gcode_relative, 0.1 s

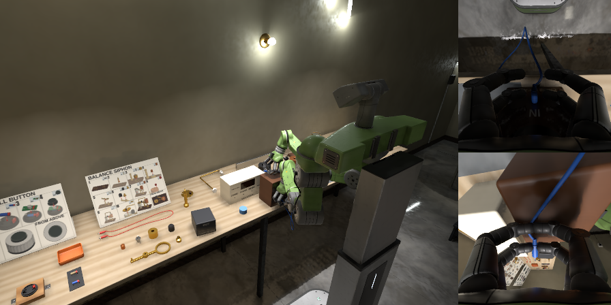R 579 -17 184, 7 43 -90, -99 11 -3, 0, tips 18 -6 127, 18 4 127, -18 10 129, -18 -10 129. L 448 -34 37, 2 0 -100, 4 100 0, 26, tips 19 21 131, 18 -21 131, -18 -21 131, -18 21 131. Base. Camera -555 973 1085, 76 -47 -45, -53 -85 -1

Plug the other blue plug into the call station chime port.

T1 G91 G1 X0.2 Y-0.1 Z3.9
T2 G91 G1 X-1.2 Y-0.1 Z4.1 A0.0 B0.0 C0.0 S25.7
